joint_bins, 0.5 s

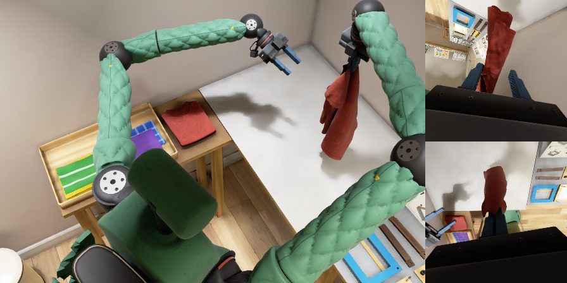R joints 131 19 -121 77 130 -86 55, 856 -46 556, 0 0 -100, -15 -99 0, 3. L joints 95 53 -87 95 -40 53 -60, 848 167 426, 9 -87 -48, 100 8 5, 55. Torso joints 699. Base. Camera -186 -426 1620, 41 40 -82, 67 -75 -4

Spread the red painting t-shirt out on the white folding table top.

131 126 123 128 132 130 179 9 124 134 127 143 124 100 139 129 128 128 128 128
